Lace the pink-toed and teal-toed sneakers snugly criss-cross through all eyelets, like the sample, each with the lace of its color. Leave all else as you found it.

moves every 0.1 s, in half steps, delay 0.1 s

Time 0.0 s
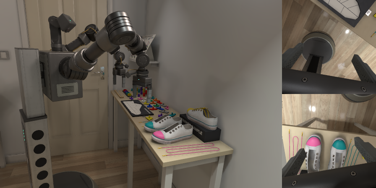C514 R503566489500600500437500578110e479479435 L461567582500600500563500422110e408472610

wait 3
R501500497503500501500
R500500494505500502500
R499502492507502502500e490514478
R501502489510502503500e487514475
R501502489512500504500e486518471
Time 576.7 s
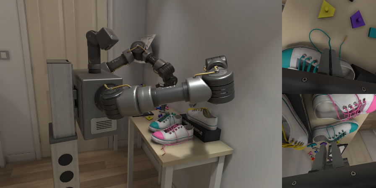C514 R575572490468581549416500446012e567525400 L543598541487597519584500554003e498502551

L504506499
hold
hold
hold
L503500497501500502509
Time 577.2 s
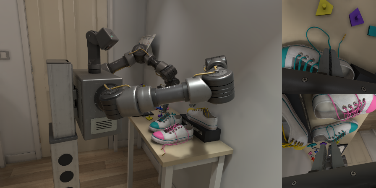C514 R574572490468581549416500446012e567525400 L544599541487597521584499554003e500505550

L506502492
L507504489
L507504489
L508504491
L507504489
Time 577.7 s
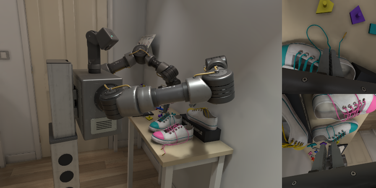C514 R574572490468581549416500446012e567525400 L545600539486597522584500554003e501506547

L507504489
L505504490497500499500
L504506494487500494500
L501506497476500485500
L502506499468500479500
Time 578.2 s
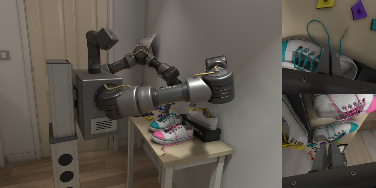C514 R574572490468581550416500446012e567525400 L547601537487597519584500554003e502508547

R498500505 L501504497465498478500
R495504510497500499500 L501504497466498480500
R489512518497500497500 L502504495468500479500
R476522540494500496500 L501502497468500479500
R464532561492500494500 L501502497468500479500
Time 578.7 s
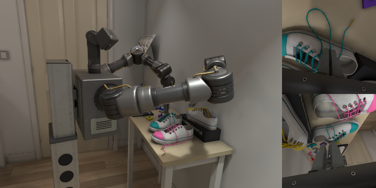C514 R574573492469582549416500446012e567525402 L547602536504600493584500554003e495509573

R455542579487500494500 L499502498468500479509
R450546589487500492500 L501502497468500479500
R450548589486500490500e501498601 L501500497468500479500
R451546586488500489500 L501500497468500479500
R455542579489500491500 L501500497468500479500
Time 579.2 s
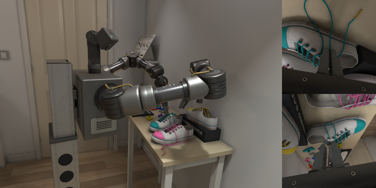C514 R563583510474588540416500446012e569527421 L548603536521592467584500554004e485518594

R459538571489500493500 L501500497468500479500
R469528553492500494500 L499500498478500486500
R480518534494500496500
R492508513
hold
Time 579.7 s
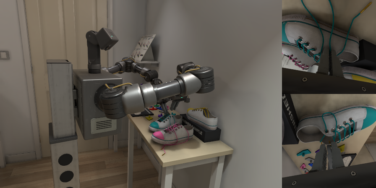C514 R554591525479592533416500446012e567527440 L548603536533580449584500554004e476528606

hold
R498500501
R498500501
R497512503
R494532508501502502500
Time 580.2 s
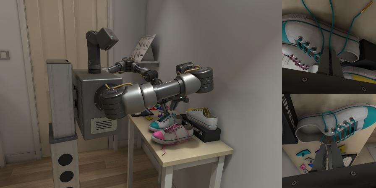C514 R554591526479592533416500446012e566527441 L548603535532580449584500554004e476528606

R491548516
R489548518500502500500
R491540516
R492526509
R496516506 L500500500
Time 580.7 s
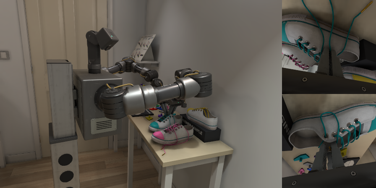C514 R552601529479592533415500447012e567533444 L548603535532580449584500554004e476528606

R497508503
hold
R500500500500500500497
R501500502500500500494
R501500502502500499494
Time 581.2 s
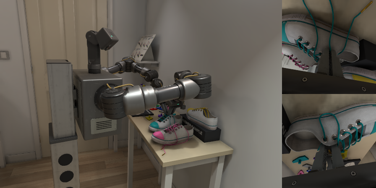C514 R552603529479592533415500447012e567535445 L548603535532580449584500554003e477528606

R498500501502500499495
hold
hold
hold
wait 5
R500500500500500500509 L500500500500500500510
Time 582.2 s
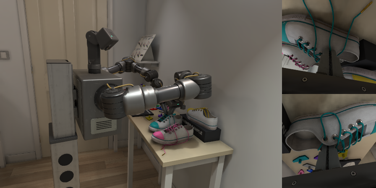C514 R552603530480592533415500447002e567535445 L548603535532580449584500554003e476528606

L500500500500500500509
hold
hold
L499496503
L496490506
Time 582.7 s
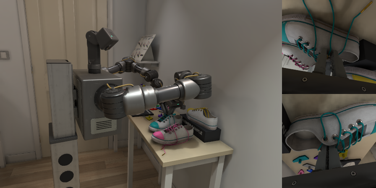C514 R552603530479592533415500447003e567535445 L548603535532580449584500554012e476528606

R501502497495502498500 L494474519
R502508495487504494500 L493454536
R504514492477506487509e477468550 L495434554
R502518493464508481500e458442576 L501424565
R502518493458508476500e441434598 L505430564
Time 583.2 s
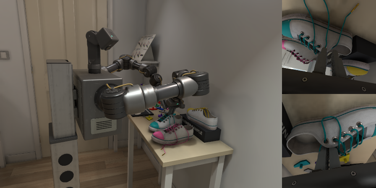C514 R552604529485596525414500449003e565533449 L547593543532580450584500554012e471524608

R504520494458508476500e429438602 L504450549
R505514496470506481500e440456579 L503470528
R506508498483502489500e464476544 L504486511
hold
hold
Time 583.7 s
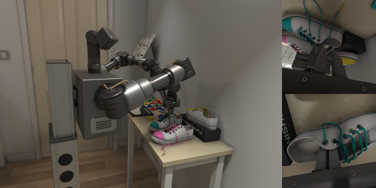C514 R553608528500600500412500453003e552520468 L548584552532580449584500554012e466518610

hold
hold
hold
hold
R500500500500500500490 L493500504499488509500
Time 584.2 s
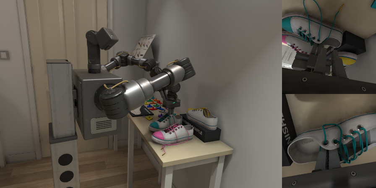C514 R553608528500600500412500453003e552520469 L548584552532580449584500554012e466518610

L486498509499474522500
R503504497490500495500e477488525 L476496517500452538500
R506508494480498490500 L467494522502434550500e505460477
R513510494471496484500e436488573 L460494526504418556500
R518512498471494482500 L457492529508412554500
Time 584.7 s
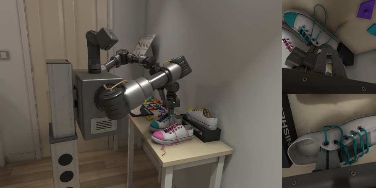C514 R554609527504600492412500452002e548519473 L543583555526588460557520580012e466514608

R529506511478492486500 L459494529511408551500
R533500523489490491500 L458494527512406549500
R528498520499492492500 L460492526516406541500
R517500513505496490500 L462494524518410534500
R508490506508498493500 L469494519515430525500e512474473
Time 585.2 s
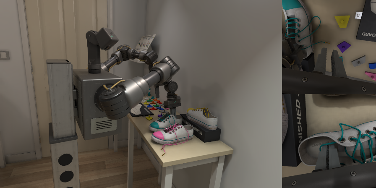C514 R560610530514597481415502447002e536521487 L533582562511598483477519595012e469506601

R503476501510500499500 L479498512510448518500e508474474
R500454500516500505500 L495502504506460511500e509478476
R499436496520500508500 L511510494502460506500
R504426480520500510500 L528520482498442507500
R504428463517502511500 L540532476497418510500
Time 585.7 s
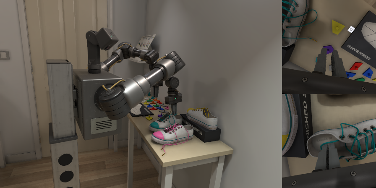C514 R560600530514599492415508447002e541514479 L531582564505600492437509577012e471501596

R507432441510504511500 L550538472495402510500e555530469
R510436423506506513500 L551538470497398510500e550520462
R510436412503506514500e521446402 L551540470497398510500e552526461
R511438414502506512500e509442408 L548544469499402509500
R508450432501504510500e501454428 L542558473501422508500
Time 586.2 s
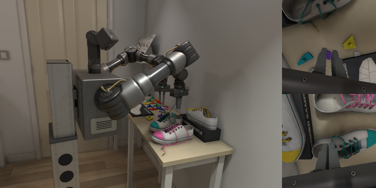C514 R563584514504600500413503451002e550502456 L542591557502600492400503508012e484508588

R506466456500504506500 L533572480506446504500
R503484478499502504500 L528586482510468503500
L522590484510482503500
L515572489507490502500
L508546493506494500500
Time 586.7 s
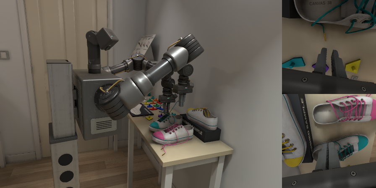C514 R564578506500600500412500453002e550496445 L550610552500600498404499472012e496521580

L505520496
hold
hold
hold
hold
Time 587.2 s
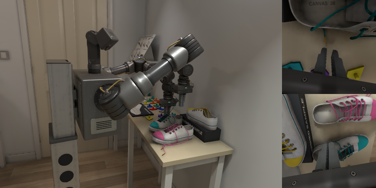C514 R564578506500600500412500453002e550496445 L551614551500600500405500470012e499525578

hold
hold
hold
hold
hold
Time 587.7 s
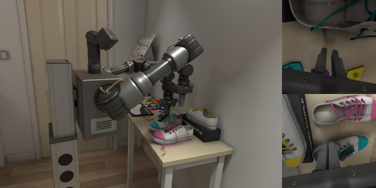C514 R564578506500600500412500453002e550496445 L551614551500600500405500470012e499525578

hold
hold
hold
hold
hold
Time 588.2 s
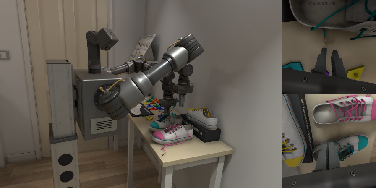C514 R564578506500600500412500453002e550496445 L551614551500600500405500470012e499525578

L503522503500474500500
L508542506500452500500
L508550506500458500500
L505538502500478500500
L500524500
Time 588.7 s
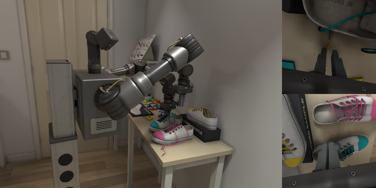C514 R564579506500600500412500453002e550496445 L552621552500600500414500449012e500531578

hold
L500504500
L500502500500500500488
hold
hold
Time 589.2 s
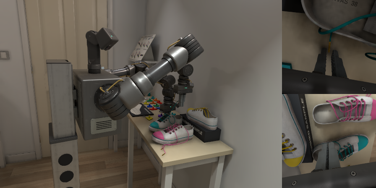C514 R564578506500600500412500453002e550496445 L552623552500600500415500448007e500533578

L500502500
hold
L500494500
L500486500
L500476500
L498474501e497476497
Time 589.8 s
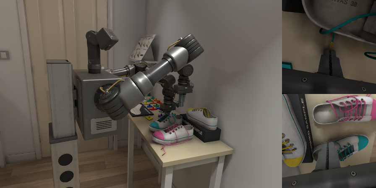C514 R564579506500600500412500453002e550496445 L552622552500600500415500448002e500533578

L498480501
hold
hold
hold
L500486500
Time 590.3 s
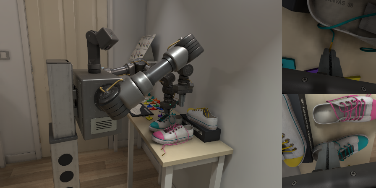C514 R564578506500600500412500453002e550496445 L552619552500600500415500448002e500529578

L496466499
L487438505500502500500e483442499
R499500496 L473420513503504501500e470424506
R506500485497500499500 L461408522503504503500e460418514
R513500470497500497500 L452406527503504503500e452416514
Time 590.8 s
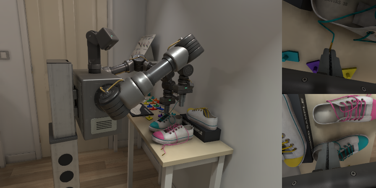C514 R564579506500600500412500453002e550496445 L550609553500600500414500449002e497520579

R530500445492500494500 L450406528503506503500e446416514
R542500420487500494500 L447406531503506503500e441420514
R548496405485502493500 L447412537506506504500e441420505
R549492403482502491500 L447424550508504506500e445428500
R549488403482500489500 L449442568513502508500e453444499
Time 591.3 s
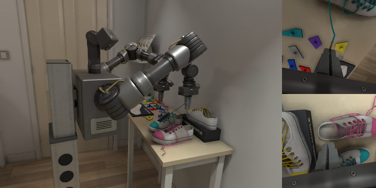C514 R571579492504600493412500453002e551494438 L538586561498600504412500452002e483501582

R551486402480500490500e481470475 L448458583518502511500
R551484407480500490500e478468480 L449468593521500512500e466462495
R546482412482500489500e483476482 L453470590520500510500e468460488
R537482428484500491500e490486484 L461474577518500509500e475466488
R527484444487500494500e492490488 L469478557513500508500
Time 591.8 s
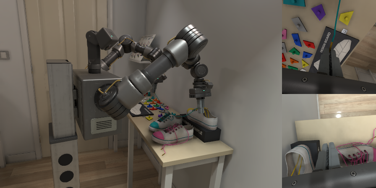C514 R583575469512597478412500453002e548488431 L525576580491598517411500453002e473489582

R522484459490500495500 L477480544511500507500
R518484466492500496500 L483484536510500505500
R511486477494500496500 L488486525
R506492485495500498500 L491490516505500502500
R504496492
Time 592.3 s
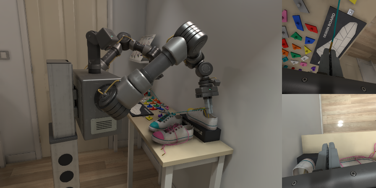C514 R589571459516594470412500453002e547486429 L520571591486596526411500454002e470485580

hold
hold
L500500500
hold
hold
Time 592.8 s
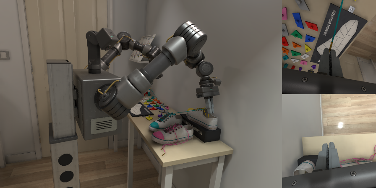C514 R589571458516594469412500453002e546486430 L519570592485595527411500454002e470485580

hold
hold
L500500500
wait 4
R501498496 L498498505
R503496490 L494496508
L496496508
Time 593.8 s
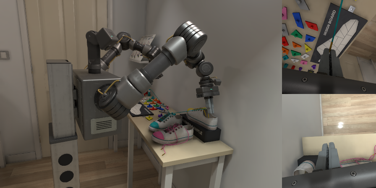C514 R589571457516594469412500453002e546486429 L519570592485595527411500454002e470485580

R502496495
L500498500
hold
hold
hold
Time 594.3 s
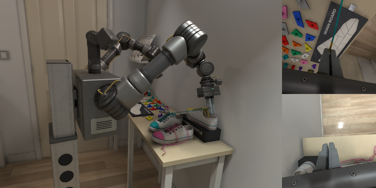C514 R590570456516594469412500453002e546486429 L519570593485595527411500454002e469485580

hold
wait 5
R502498495 L498498505
R503496490 L494496508
R504496492 L494496508
hold
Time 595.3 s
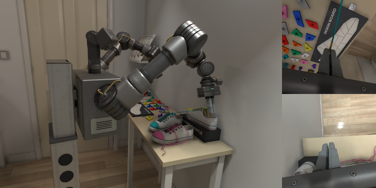C514 R590570456516594469412500453002e546486428 L518570594486595527411499454002e469485581

hold
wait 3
R499498498
L501500497499500498500
R496496506 L507502478497498497500
R493490515503500501500 L516504454492494494500
